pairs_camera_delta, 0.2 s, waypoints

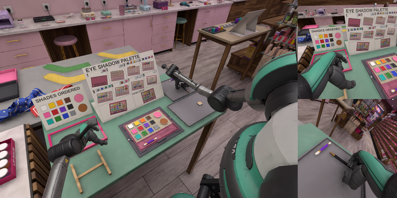R 223 -76 1089, 5 72 69, 83 -42 37, 5, tips 18 32 106, 18 61 108, 6 43 74, -10 40 66, -21 39 60. L -203 154 653, 43 40 81, 60 53 -59, 45, tips 15 -6 124, 15 -87 126, 6 -44 74, -10 -40 66, -22 -39 59. Base. Camera 658, 3 -75 -66

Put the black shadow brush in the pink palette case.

R: position x=+0 y=+0 z=+0 rotation rx=-0.2 ry=-0.1 rz=+0.0 grip=-1 thumb thumb_x=+1 thumb_y=+0 thumb_z=+0 index index_x=-1 index_y=+0 index_z=+2 middle middle_x=+0 middle_y=+0 middle_z=-1 ring ring_x=+0 ring_y=-1 ring_z=+0 little little_x=+0 little_y=-1 little_z=+0 | L: position x=+0 y=+0 z=+1 rotation rx=-0.7 ry=-0.6 rz=-0.1 grip=+1 thumb thumb_x=+0 thumb_y=+0 thumb_z=+0 index index_x=+0 index_y=+0 index_z=+0 middle middle_x=+0 middle_y=+0 middle_z=+0 ring ring_x=+0 ring_y=+0 ring_z=-1 little little_x=+0 little_y=+0 little_z=+0
